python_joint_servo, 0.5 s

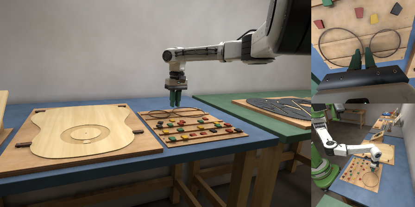R joints 48 84 -95 79 85 -84 37, 937 -160 48, 0 0 -100, 8 100 0, 16. Torso joints 427. Base. Camera 167 315 295, 87 -42 -27, -43 -90 4
arm.servo_j([0.830, 1.466, -1.663, 1.380, 1.488, -1.463, 0.638])
arm.gripper.move(0.016)
torso.move(0.427)
base.move(0.000, 0.000, 0.000)

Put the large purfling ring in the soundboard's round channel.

arm.servo_j([0.831, 1.461, -1.662, 1.377, 1.482, -1.461, 0.635])
